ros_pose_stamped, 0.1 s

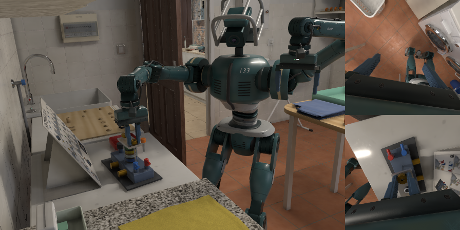R 629 -176 995, 0 0 -100, 84 -54 0, 23. L 319 313 1157, 0 0 -100, 0 -100 0, 110. Base. Camera 1408 499 1411, -80 -52 -30, -53 85 -5
right_pose: {position: {x: 0.6288, y: -0.1756, z: 0.9946}, orientation: {x: -0.877, y: -0.480, z: 0.001, w: 0.001}}
right_gripper: {position: 0.0231}
left_pose: {position: {x: 0.3187, y: 0.3131, z: 1.1570}, orientation: {x: 1.000, y: 0.001, z: 0.000, w: 0.000}}
left_gripper: {position: 0.1100}
base: {forward: 0.0000, left: 0.0000, turn_left: 0.000}

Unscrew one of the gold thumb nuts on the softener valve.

right_pose: {position: {x: 0.6288, y: -0.1773, z: 0.9946}, orientation: {x: -0.726, y: -0.688, z: -0.003, w: 0.002}}
right_gripper: {position: 0.0133}
left_pose: {position: {x: 0.3189, y: 0.3129, z: 1.1570}, orientation: {x: 1.000, y: 0.001, z: 0.000, w: 0.000}}
base: {forward: -0.0001, left: -0.0001, turn_left: 0.000}
